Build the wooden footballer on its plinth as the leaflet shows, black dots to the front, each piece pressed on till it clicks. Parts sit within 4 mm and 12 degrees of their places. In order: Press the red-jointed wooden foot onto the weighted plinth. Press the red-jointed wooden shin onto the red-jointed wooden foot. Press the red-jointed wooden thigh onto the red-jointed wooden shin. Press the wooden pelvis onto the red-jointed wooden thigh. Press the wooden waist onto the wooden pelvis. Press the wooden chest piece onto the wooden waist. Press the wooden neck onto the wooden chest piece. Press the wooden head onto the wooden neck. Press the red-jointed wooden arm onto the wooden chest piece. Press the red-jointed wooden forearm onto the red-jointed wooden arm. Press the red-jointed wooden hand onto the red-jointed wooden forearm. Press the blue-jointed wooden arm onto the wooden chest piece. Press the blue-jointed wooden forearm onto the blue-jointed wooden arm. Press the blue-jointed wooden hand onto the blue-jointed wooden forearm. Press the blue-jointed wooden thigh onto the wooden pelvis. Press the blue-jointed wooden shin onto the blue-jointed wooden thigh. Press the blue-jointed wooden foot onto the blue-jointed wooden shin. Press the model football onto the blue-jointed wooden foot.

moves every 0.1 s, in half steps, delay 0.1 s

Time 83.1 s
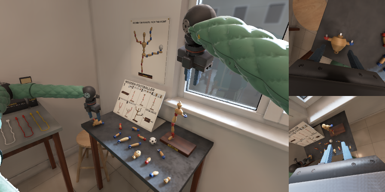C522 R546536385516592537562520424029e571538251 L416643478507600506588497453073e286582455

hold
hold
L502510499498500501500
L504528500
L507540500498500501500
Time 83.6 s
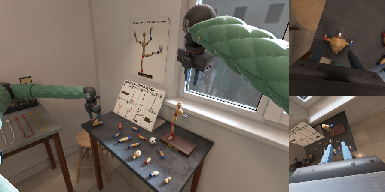C522 R546536385516592537562520424029e571538251 L416645478507600505588497453073e287582455

L505544501
L503534501
L501520497500500500500
L501506497
hold
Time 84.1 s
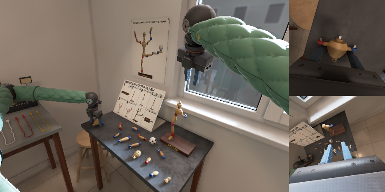C522 R546536385516592537563520424029e571538251 L417655478506600504588497453073e289584456

hold
L501496497500500500460
L501496497500500500460
L499496498500500500460
L499496498500500500460
L501496497500500500490
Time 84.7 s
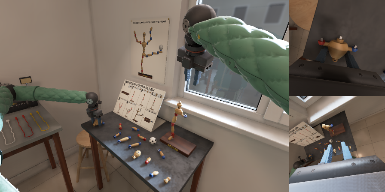C522 R546536385516592537562520424029e571538251 L417654478506600504588497453052e289585456

Re501506509 L501496497500500500490e511494507
L499496498500500500490
hold
hold
hold
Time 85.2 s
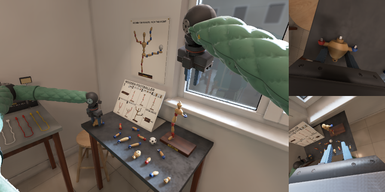C522 R546536385516592537562520424029e571538251 L417654478506600504588496453052e289584456

hold
L501496497
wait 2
L499492498
L501484497
L508470498503500498500
L517456497507502496500
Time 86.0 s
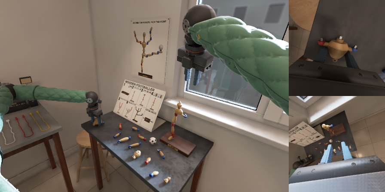C522 R546536385516592537562520424029e571538251 L418653478506600504588496453052e289584456

L537446492512502493500
L560440487517502490500
L581440479521504485500
L592442475523504484500e562482533
L598442474525504483500e570478535
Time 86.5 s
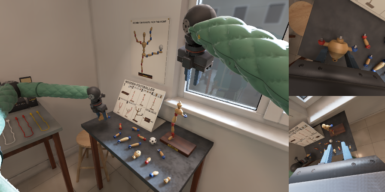C522 R546536385516592537562520424029e571538251 L433638475516597518586495450052e295581460

L602440472526506482500e582480535
L598444474525504483500e581486533
L598442474524504481500e581484531
L599440471525506480500e586482527
L601440470526506482500e595482527
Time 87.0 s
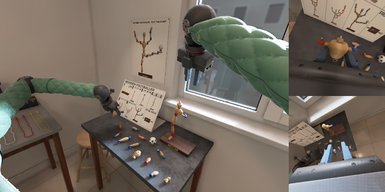C522 R546536385516592537563520424029e571538251 L460623468533586538583492445052e315575468

L600440473525504483500e600482524
L600440473524504481500e600482519
L598440469525504480500e603486515
L596442466526504482500e603484513
L596442466525504483500e601482509
